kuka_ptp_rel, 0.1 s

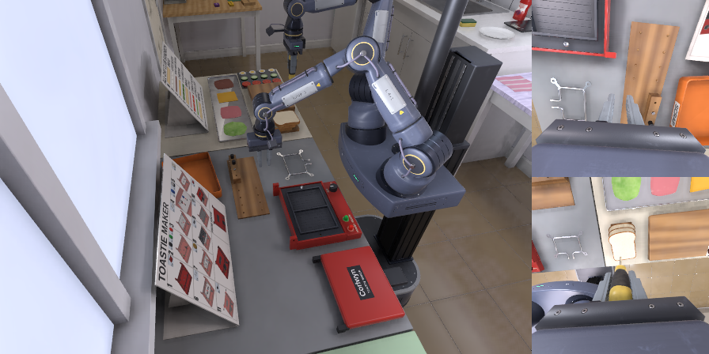R joints -31 -10 -36 105 -26 82 -1, 319 -355 1110, 0 0 -100, 0 -100 0, 29. L joints -59 65 -54 81 33 62 96, 496 -25 929, 0 0 -100, 100 1 0, 20. Torso joints 525. Base. Camera 662 840 1691, -14 -71 -69, -98 20 -1

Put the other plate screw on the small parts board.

R: PTP_REL {A1 0.02, A2 0.01, A3 -0.04, A4 0.07, A5 0.00, A6 -0.10, A7 -0.01}
R: GRIP(0.3)
L: PTP_REL {A1 -1.49, A2 -1.89, A3 -0.57, A4 4.21, A5 -0.18, A6 -1.80, A7 -1.16}
